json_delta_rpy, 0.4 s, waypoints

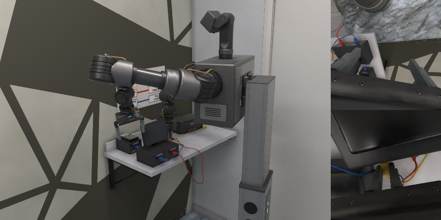R 488 -261 59, 2 -1 -100, -11 -99 0, 16. L 444 214 266, 5 -24 -97, 63 76 -15, 110. Base. Camera -385 1411 784, 45 -85 -27, -89 -46 -3

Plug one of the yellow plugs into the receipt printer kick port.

{"right": {"position": {"x": 1.8, "y": 4.4, "z": -9.5}, "rotation": {"roll": 0.1, "pitch": -0.2, "yaw": -0.1}, "grip": 0.08}, "left": {"position": {"x": 0.2, "y": 0.0, "z": 0.1}, "rotation": {"roll": -0.1, "pitch": 0.2, "yaw": 0.3}}, "base": {"forward": 0.1, "left": 0.0, "turn_left": 0.0}}
